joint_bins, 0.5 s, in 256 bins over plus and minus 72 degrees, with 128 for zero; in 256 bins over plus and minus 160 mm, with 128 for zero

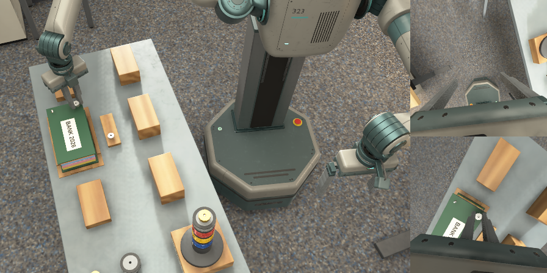R joints 53 123 -85 103 105 -60 -60, 172 -765 879, 0 0 -100, -60 80 0, 19. L joints 85 6 -62 79 79 -115 70, 639 -27 1026, 0 0 -100, 0 -100 0, 128. Torso joints 656. Base. Camera 1058 -482 1986, -54 10 -84, 12 99 4

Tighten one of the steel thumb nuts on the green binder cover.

115 129 131 128 135 136 217 0 128 128 128 128 128 128 128 255 128 128 128 128
